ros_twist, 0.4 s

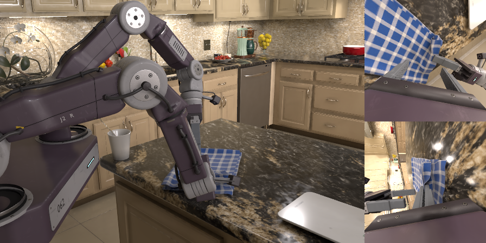R 446 220 44, 10 91 -40, 15 -41 -90, 3. L 418 279 86, 5 -45 -89, 7 -89 46, 95. Camera 410 -694 480, -3 96 -28, 100 2 -3

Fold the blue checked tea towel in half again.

right_twist: {linear: {x: 0.002, y: -0.014, z: -0.019}, angular: {x: -0.08, y: 0.04, z: -0.25}}
right_gripper: {position: 0.000}
left_twist: {linear: {x: -0.109, y: 0.026, z: -0.071}, angular: {x: 0.95, y: 0.07, z: -0.05}}
left_gripper: {position: 0.105}
